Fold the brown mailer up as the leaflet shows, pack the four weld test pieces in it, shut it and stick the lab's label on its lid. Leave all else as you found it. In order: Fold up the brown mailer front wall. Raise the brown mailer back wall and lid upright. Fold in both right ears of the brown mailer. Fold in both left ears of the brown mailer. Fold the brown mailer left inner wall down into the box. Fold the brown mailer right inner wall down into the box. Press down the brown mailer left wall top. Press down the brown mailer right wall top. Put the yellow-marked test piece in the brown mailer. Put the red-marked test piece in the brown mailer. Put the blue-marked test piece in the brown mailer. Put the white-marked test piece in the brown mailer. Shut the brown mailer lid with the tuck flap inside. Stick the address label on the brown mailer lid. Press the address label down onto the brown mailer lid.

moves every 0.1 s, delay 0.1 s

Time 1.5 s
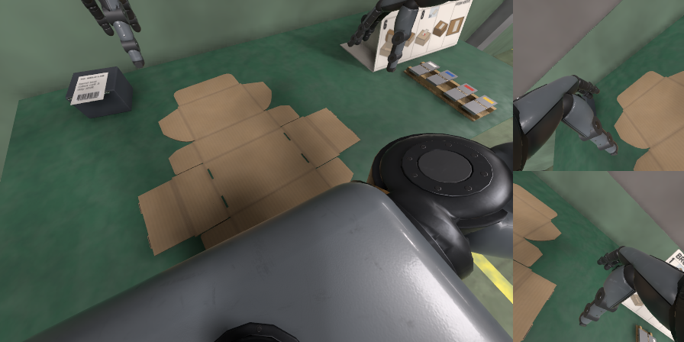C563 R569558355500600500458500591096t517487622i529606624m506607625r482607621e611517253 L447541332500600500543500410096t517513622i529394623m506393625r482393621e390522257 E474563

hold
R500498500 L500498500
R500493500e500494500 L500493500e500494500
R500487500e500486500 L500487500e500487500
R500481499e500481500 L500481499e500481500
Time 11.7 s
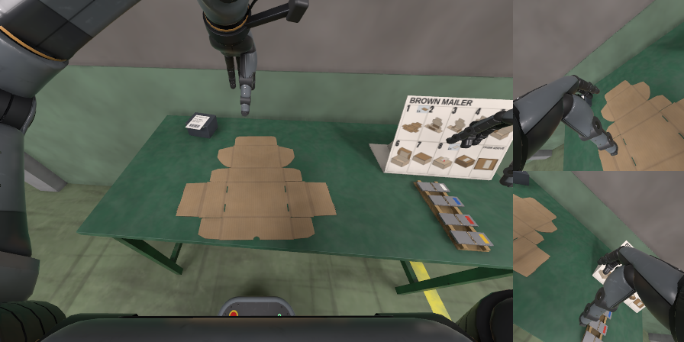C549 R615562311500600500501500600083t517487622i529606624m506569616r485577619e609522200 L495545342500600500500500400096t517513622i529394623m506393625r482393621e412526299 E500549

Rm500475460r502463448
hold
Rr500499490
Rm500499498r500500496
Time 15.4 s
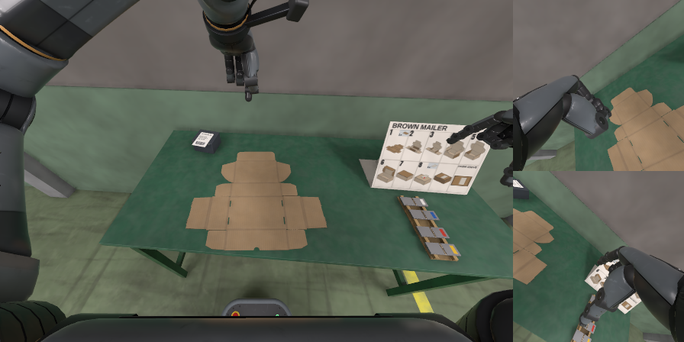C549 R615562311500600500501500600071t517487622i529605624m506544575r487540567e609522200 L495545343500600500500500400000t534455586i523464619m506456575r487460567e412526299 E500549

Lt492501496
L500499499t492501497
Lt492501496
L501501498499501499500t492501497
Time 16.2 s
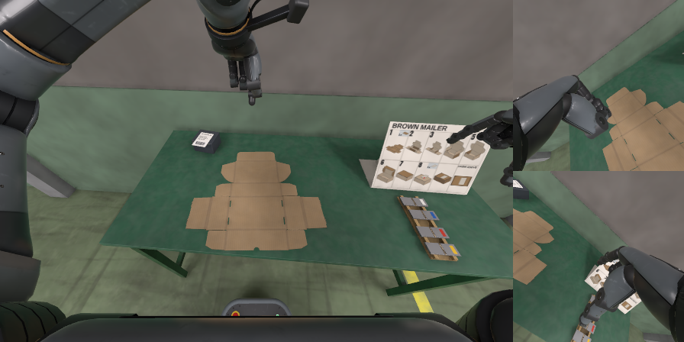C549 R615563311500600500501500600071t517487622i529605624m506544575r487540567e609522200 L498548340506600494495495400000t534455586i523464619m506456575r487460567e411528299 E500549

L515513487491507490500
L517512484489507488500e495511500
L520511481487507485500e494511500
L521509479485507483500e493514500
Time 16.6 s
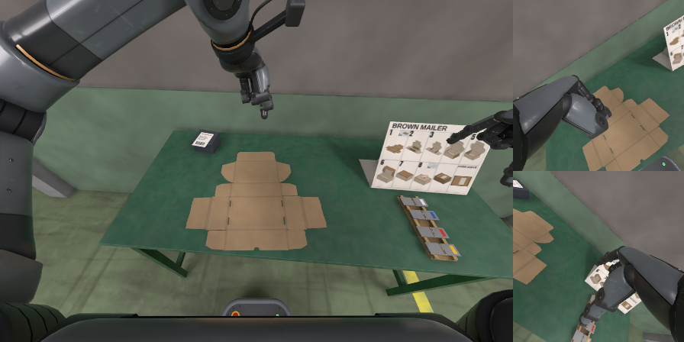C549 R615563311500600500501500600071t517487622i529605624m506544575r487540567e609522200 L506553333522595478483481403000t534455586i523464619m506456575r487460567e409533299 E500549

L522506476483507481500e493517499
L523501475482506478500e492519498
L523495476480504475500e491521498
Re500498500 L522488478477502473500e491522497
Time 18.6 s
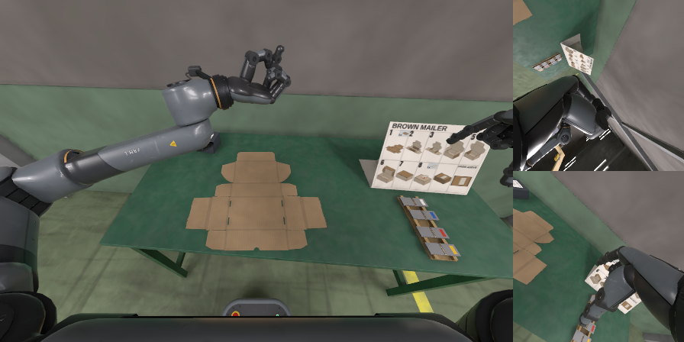C549 R615562311500600500501500600071t517487622i529605624m506544575r487540567e609522200 L513535355567437538437424484000t534455586i523464619m506456575r487460567e392565286 E500549

L511568501467495516500e506511503
L521560489472500520500e514509512
L519564483466501516500e515509511
L501570492455493505500
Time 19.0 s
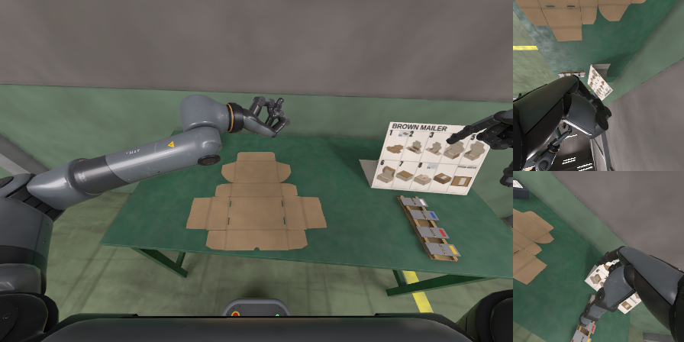C549 R615562311500600500501500600071t517487622i529605624m506544575r487540567e609522200 L520566353576479561457413523000t534455586i523464619m506456575r487460567e397571289 E500549

L484563503453484494500e498510494
L475557508455479490500e493508490
L474553506458478490500e493508489
L477552501460477490500e493508489
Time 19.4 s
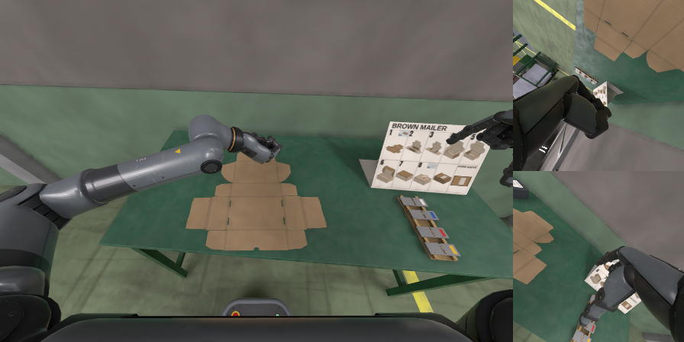C549 R615562311500600500501500600071t517487622i529605624m506544575r487540567e610522200 L511593355556521580436449557000t534455586i523464619m506456575r487460567e395576285 E500549

L479550497462477490500e493508488
L479547495464478491500e493507488
L480544492465479491500e494506489
L481542490467479491500e495506489
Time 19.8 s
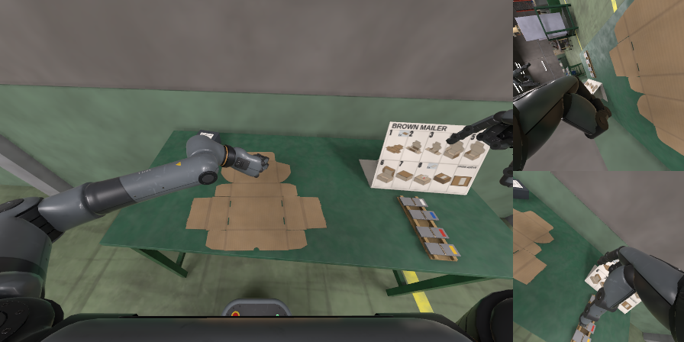C549 R615563311500600500501500600071t517487622i529605624m506544575r487540567e609522200 L501615353535558573413490549000t534455586i523464619m506456575r487460567e392579280 E500549

L482539489469480492500
L484535488471481493500e495505490
L485532488473481493500
L487529488475482494500e495503492
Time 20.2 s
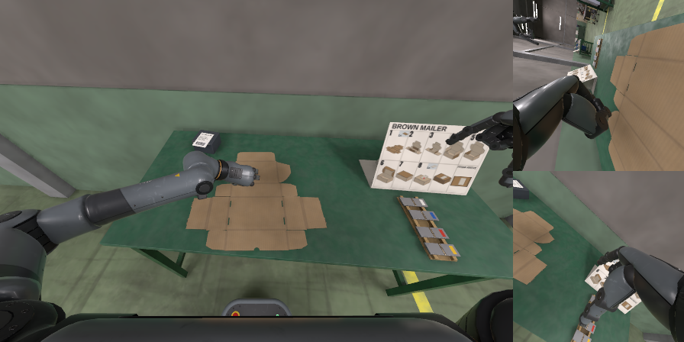C549 R615563311500600500501500600071t517487622i529605624m506544575r487540567e609522200 L493632347524583550403517519000t534455586i523464619m506456575r487460567e390582275 E500549

L488526487477484494500
L489522489480485495500e496502493
L490520490482486496500
L491518490484488496500
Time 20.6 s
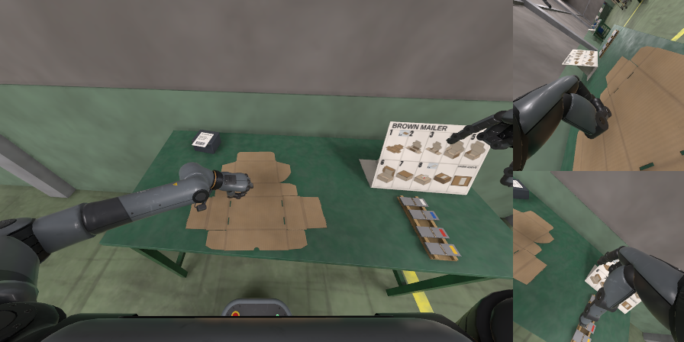C549 R615562311500600500501500600071t517487622i529605624m506544575r487540567e609522200 L488642341522594527404526490000t534455586i523464619m506456575r487460567e388583272 E500549

L493515491486490496500e498500495
L494512493488491497500
L495510494490493498500
L496508495493495499500
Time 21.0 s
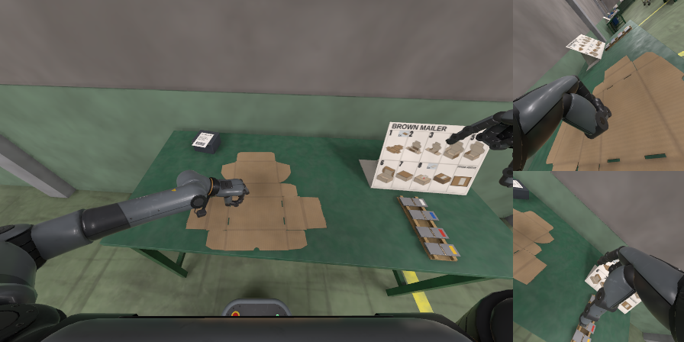C549 R615563311500600500501500600071t517487622i529605624m506544575r487540567e609522200 L486649337524596512408527472000t534455586i523464619m506456575r487460567e388584270 E500549

L497504497495496499500
hold
L500501500499499500500
hold
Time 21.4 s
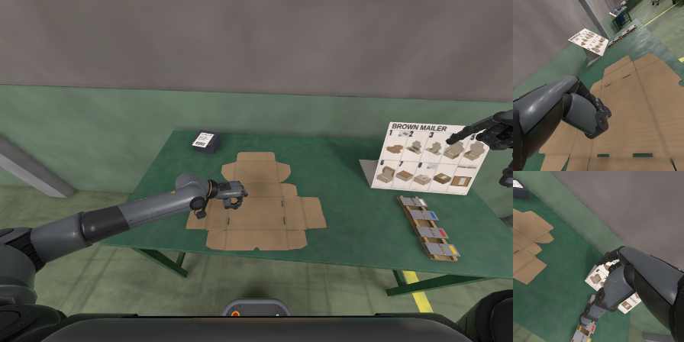C549 R615563311500600500501500600071t517487622i529605624m506544575r487540567e609522200 L485650337524597509409526467000t534455586i523464619m506456575r487460567e388584269 E500549

hold
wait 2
R498502503500498499500
R494507508500496498500
R490513514500493498500e505496512
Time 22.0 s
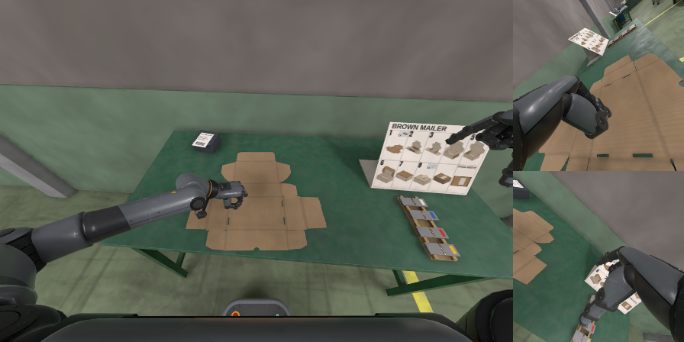C549 R615563312501600500499500600071t517487622i529605624m506544575r487540567e610521201 L485650337524597509409526467000t534455586i523464619m506456575r487460567e388584269 E500549

R485520519500490497500 L500500500e499497502
R480526522500487497500e510494523
R475532524501484497500e511494527
R469539525502482497500e513497532
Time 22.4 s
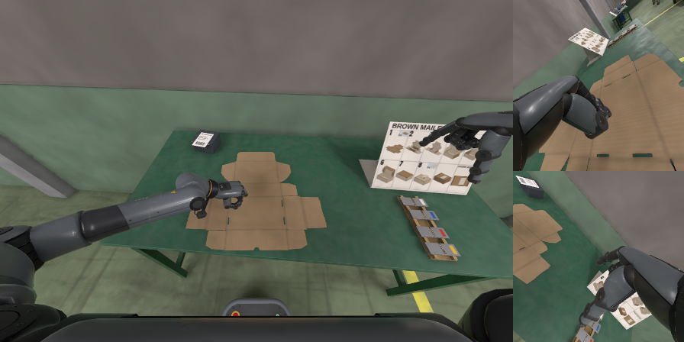C549 R608573320505600500482501598071t517487622i529605624m506544575r487540567e614519211 L485650336524597509409526467000t534455586i523464619m506456575r487460567e387583269 E500549

R462546524503481498500
R456552522504480500500e515507539
R450557518505479501500
R444560511505480503500
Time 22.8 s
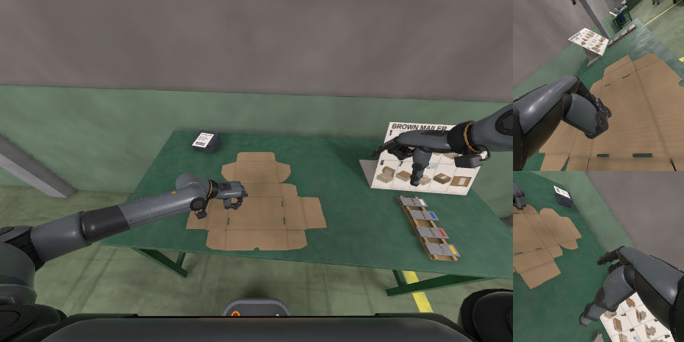C549 R591594330506600506455498589071t517487622i529605624m506544575r487540567e621522228 L485650336524597509409526467000t534455586i523464619m506456575r487460567e387584269 E500549

R438561504507482506500
R435560496508484508500
R434556489509487509500e509544533
R433551484510491510500
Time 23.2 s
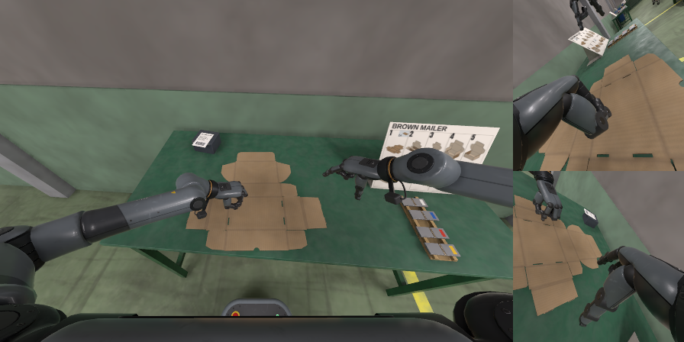C549 R564620331495599515434485574070t517487622i529605624m506544575r487540567e626536244 L485650336524597509409526467000t534455586i523464619m506456575r487460567e387584269 E500549

R430547478510495512500
R436537476509500512500e500565509
R444528475508504510500e496567498 Le500500500
R452523474507509509500e492566489
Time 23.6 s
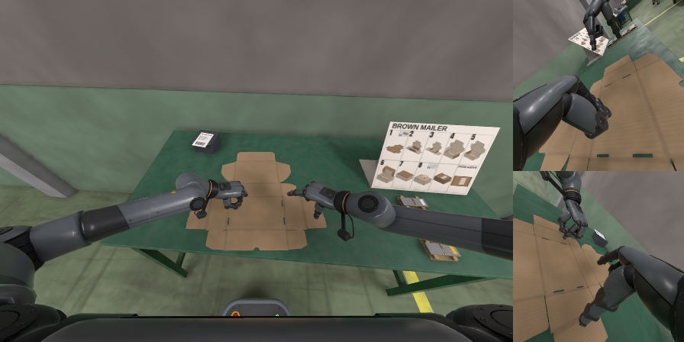C549 R536636323478594527435465567071t517487622i529605624m506544575r487540567e627562249 L485648336524597509409526467000t534455586i523464619m506456575r487460567e387582269 E500549

R460516475505512507500e487562482
R468514476502514505500e483559475
R476509478500515502500e480551470
R483508480498516500500e478545467
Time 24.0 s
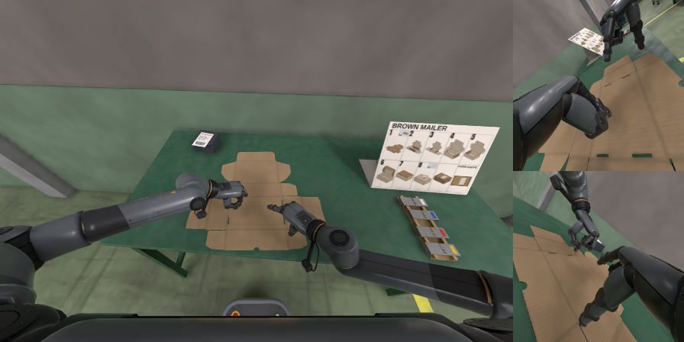C549 R520644313475590536451456576071t517487622i529605624m506544575r487540567e620588240 L485650336524597509409526467000t534455586i523464619m506456575r487460567e387583269 E500549

R490508480496516499500e477539466
R494507481495515498500e476532466
R498506483494513497500e476526468
R500505485493512497500e477520471
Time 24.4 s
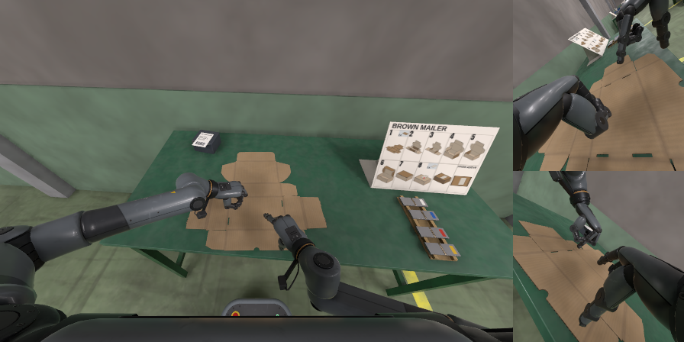C549 R516648305485593535469462587071t517487622i529605624m506544575r487540567e610603225 L485650336524597509409526467000t534455586i523464619m506456575r487460567e388584269 E500549

R502505486493510497500e480516475
R502504488494508498500e483511479
R502503491496506498500
R501502494497504498500e490505490
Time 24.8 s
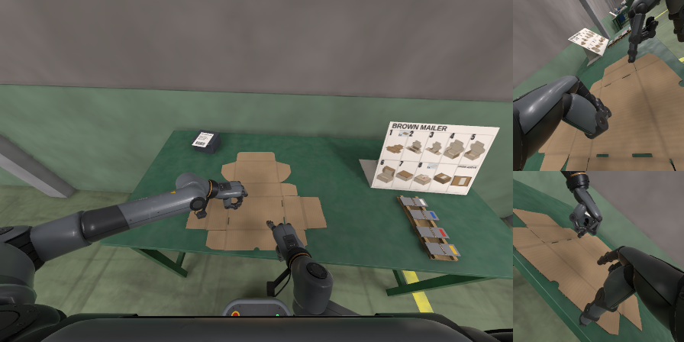C549 R518650299493596527481472594071t517487622i529605624m506544575r487540567e603607216 L485650336524597509409526467000t534455586i523464619m506456575r487460567e388583269 E500549

R501501496498502499500
hold
R500500500
hold
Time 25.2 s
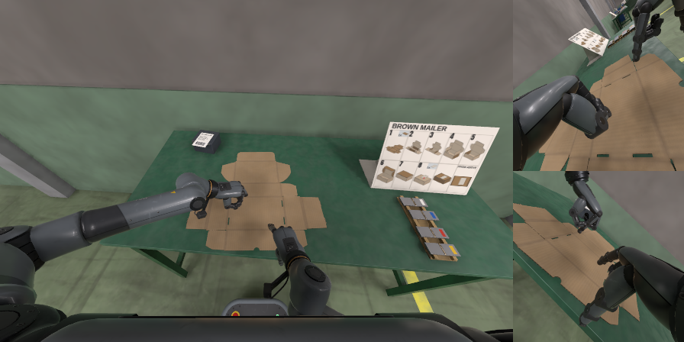C549 R518650298495597525483474595071t517487622i529605624m506544575r487540567e601608215 L485650336524597509409526467000t534455586i523464619m506456575r487460567e387583269 E500549

hold
R499504500t500504501i499491501 L499507500
R499508501t500510502i499485502 L499515500
R499510501t500511502i499484498 L500518500
R500509501t500512500i499487492 L500518500
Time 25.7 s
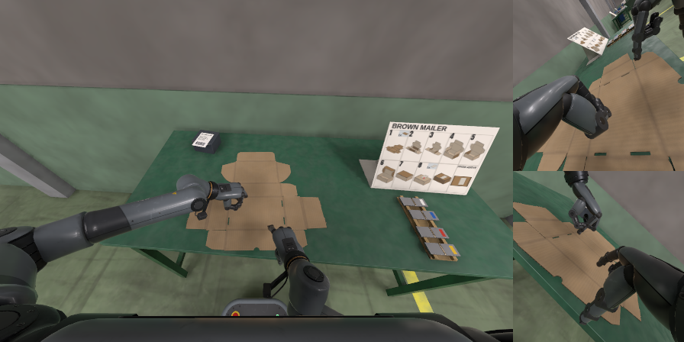C549 R518652298495597525483474595059t517493623i528594625m506544575r487540567e600609215 L485654336524597509409526467000t534455586i523464619m506456575r487460567e389586269 E500549

R500509501t500511496i499488486 L500518500
R500509502t500510491i499489487 L500517499
R500506501t500512485i499490492 L499511499
Rt500511487i500497497
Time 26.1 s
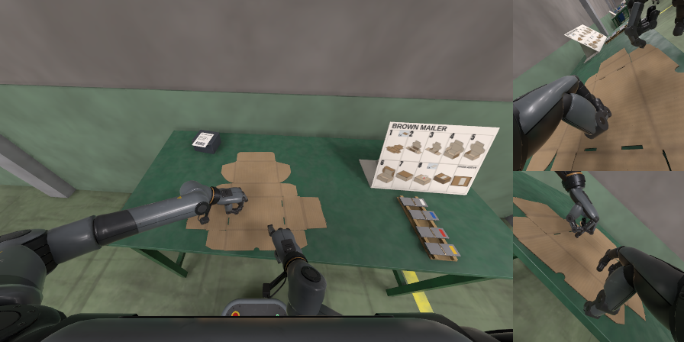C549 R518656299495597525483474595036t517508618i527577611m506544575r487540567e600609215 L485662336524597509409526467000t534455586i523464619m506456575r487460567e390588269 E500549

Rt500510492i500497499
Rt500500501i500496499m500500499
Rt500503499i500498500
Rt500504498i500496499 L500501501
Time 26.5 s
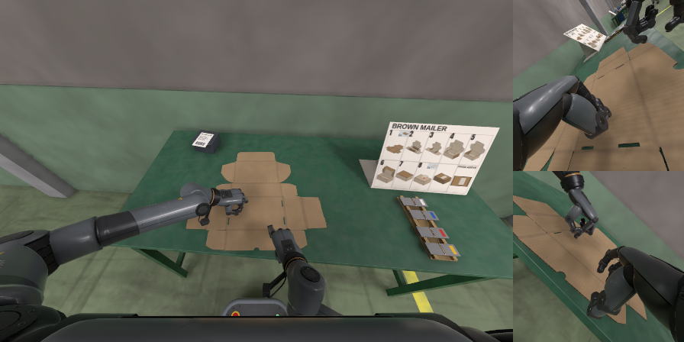C549 R518656298495597525483474595024t517517610i526572609m506544575r487540567e600609215 L485662336524597509409526467000t534455586i523464619m506456575r487460567e390588269 E500549

Rt501512495i500492497m500500497r500500497 L500502501
Rt500501499i500501500m500500501r500500501 L500502500
Rt500499500m500500501r500500501 L500502500
hold
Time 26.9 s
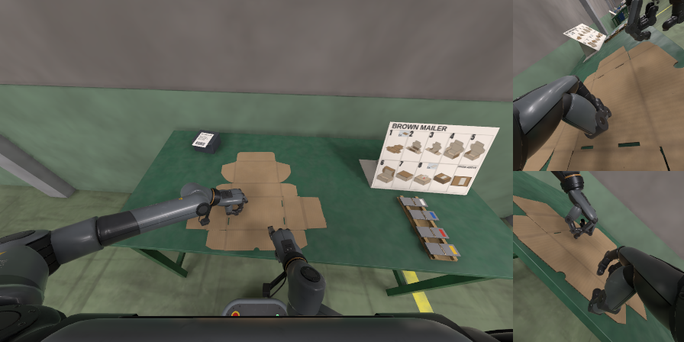C549 R518656298495597525483474595016t518523606i526568608m506543574r487540566e600609215 L485663336524597509409526467000t534455586i523464619m506456575r487460567e391589270 E500549

Rt500498501 L501502500
L500502500
L500503500
L500503500
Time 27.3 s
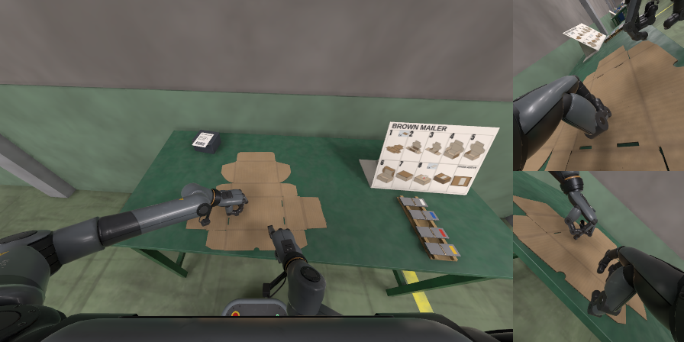C549 R518656298495597525483474595021t517521608i526572609m506544575r487540567e600609215 L485663336524597509409526467000t534455586i523464619m506456575r487460567e391589270 E500549

L500503500
L500502500
L500503500i501491504
L500500500i501490505
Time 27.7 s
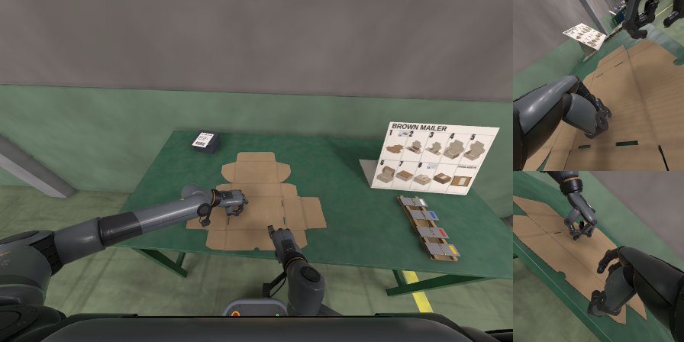C549 R518656299495597525483474595021t517520608i526572609m506544575r487540567e600609215 L485664337525597509409526467000t534455586i523465619m506456575r487460567e391590270 E500549

Li501488505
hold
Li501490505
hold
hold
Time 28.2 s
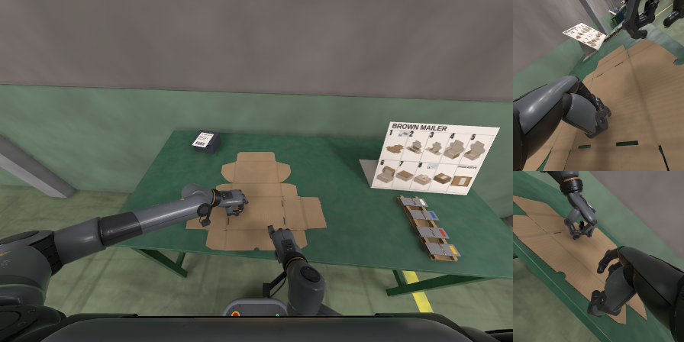C549 R518656298495597525483474595021t517520608i526572609m506544575r487540567e600609215 L485664337524597509409526467000t534454586i522465618m506456575r487460567e391589270 E500549

L500501500i501488506
L500502500t492502497i501486506
L500503500t492501496i501484506
L500504500t492502497i501483507
Lt492501496i502482507
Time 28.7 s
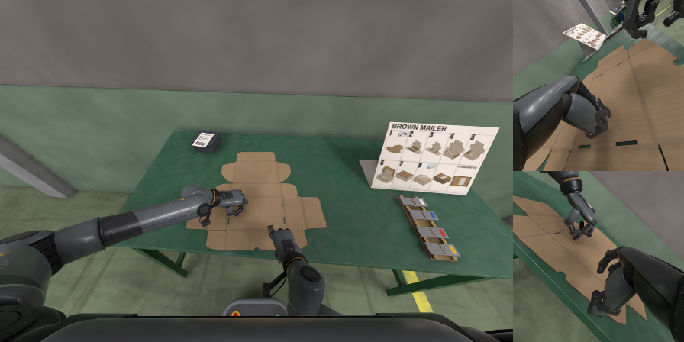C549 R518656299495597525483474595021t517520608i526572609m506544575r487540567e600609215 L485664337524597509409526467000t534455586i523463620m506456575r487460567e392589270 E500549

L500504500t492501497i502481507
Lt492501496i502480507
Li502479507
Li502478508
Lt492502496i502478507
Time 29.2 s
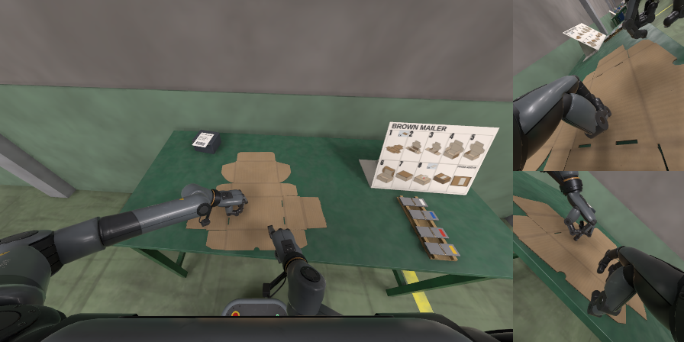C549 R518656299495597525483474595021t517520608i526572609m506544575r487540567e600609215 L485664337525597509409526467000t534454586i523461620m506456575r487460567e392589270 E500549

Li502477507
Lt492502496
Lt492502495i502474508
R500502501499501500500 Li502472509
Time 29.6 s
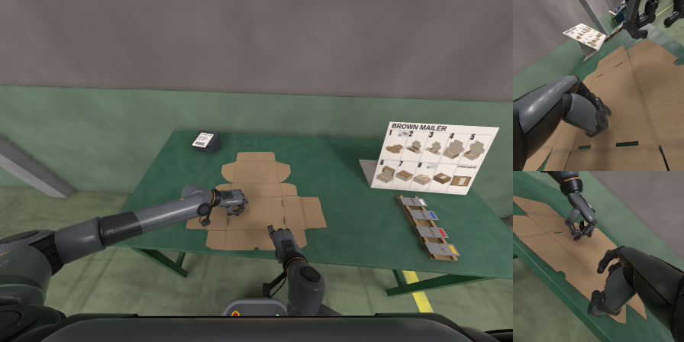C549 R518656299495597525483474595021t517520608i526572609m506544575r487540567e600609215 L485664337525597509409526467000t531454585i524453623m506456575r487460567e391589270 E500549

R501508502498503500500 Lt495502496i502477505
R501512504497505500500 Lt496501498i501484503
R502513505496506499500 L501503500
R501512505496505499500 Li500495500
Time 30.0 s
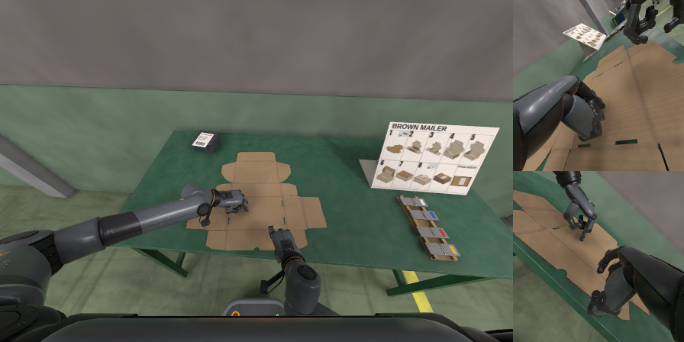C549 R518661299497598521489478597021t517520608i526572609m506544575r487540567e596612215 L485664337525596509409526467000t524455581i525432628m506456575r487460567e391589270 E500549

R501512504496505499500 L500503500i500501500
R500510502497505500500 Li500505500
R500505501 L500504500i499509499
hold
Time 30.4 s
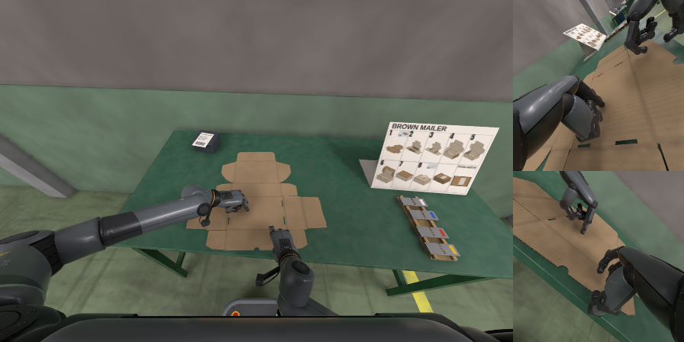C549 R518665300499598517495482598021t517520608i526572609m506544575r487540567e593614215 L485664337525596509410527467000t523455581i525433628m506456575r487460567e392590270 E500549

Li499509498
Li499510498
R500501500498500500500 L498505499i499512497
R500503500496502499500 Li499514497
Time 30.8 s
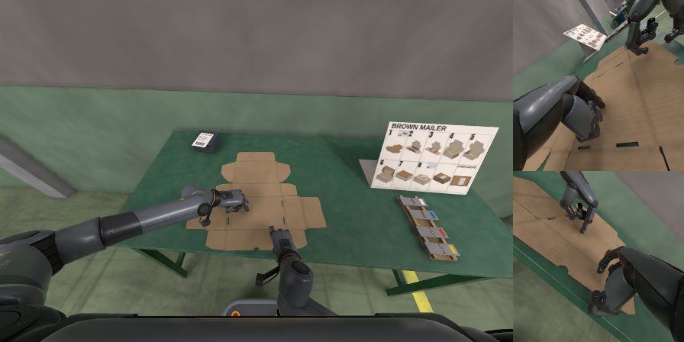C549 R518665300498599516495483599021t517520608i526572609m506544575r487540567e593614216 L485664337525596509410527467000t523455581i525435628m506456575r487460567e391590270 E500549

R501504500494503499500 Li499517496
R501505499493503500500 L497505499i499516496
R500504499494502500500 Li499516495
Li499514496
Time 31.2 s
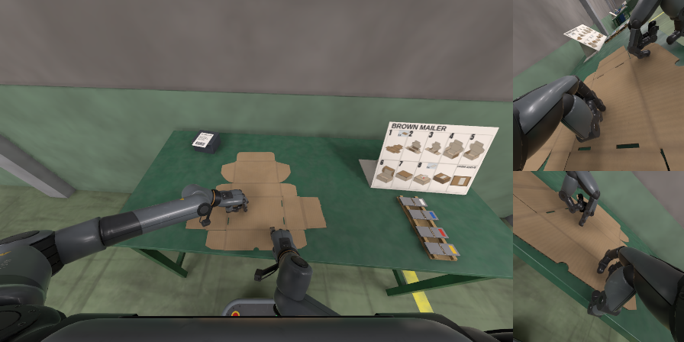C549 R519667299499600508499492600021t517520608i526572609m506544575r487540567e590616216 L485664337526596509410527467000t523455581i524445626m506456575r487460567e391590270 E500549

Li499512496
L497505499i499512496
hold
Li499512495
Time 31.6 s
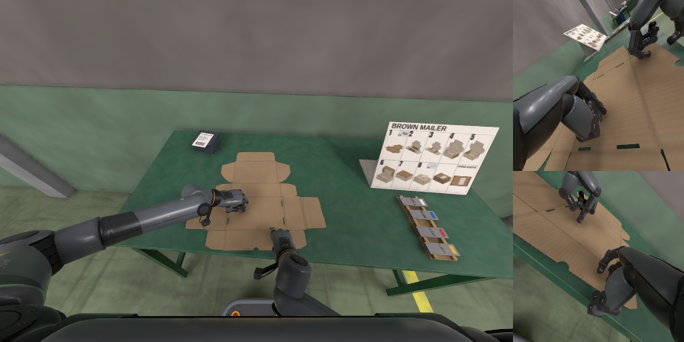C549 R519667299500600507499493600021t517520608i526572609m506544575r487540567e590616216 L485664337525596509410527467000t523456581i524452624m506456575r487460567e391589270 E500549

Li499511495
R500501500
R500502500
R500502501
